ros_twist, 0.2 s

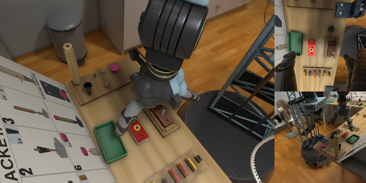R 492 -304 95, -1 0 -100, -93 36 0, 152, tips 0 -92 176, 30 120 161, 0 90 178, -30 125 157. Camera 744 -207 578, -49 -28 -83, -58 81 7

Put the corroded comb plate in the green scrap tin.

twist: {linear: {x: -0.017, y: 0.006, z: -0.001}, angular: {x: 0.00, y: 0.00, z: 0.00}}
gripper: {position: 0.145}
thumb: {thumb_x: 0.000, thumb_y: 0.036, thumb_z: 0.000}
index: {index_x: 0.000, index_y: 0.000, index_z: 0.000}
middle: {middle_x: 0.000, middle_y: -0.036, middle_z: -0.001}
ring: {ring_x: 0.000, ring_y: 0.000, ring_z: 0.000}
